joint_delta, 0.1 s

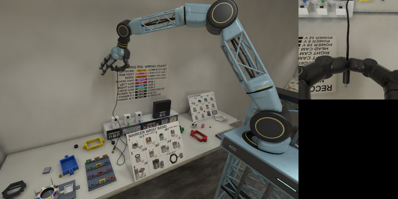R joints 71 32 27 73 -31 57 -36, 524 -724 1432, 9 -44 -89, 99 0 10, 0, tips 0 -13 158, 30 96 175, 0 7 160, -30 97 175. Torso joints 691. Base. Camera 785 222 1636, -44 -81 -39, -89 46 5

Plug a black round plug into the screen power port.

R528477497583500438507500t500504498i500499501m500492496r500498501 B500500500
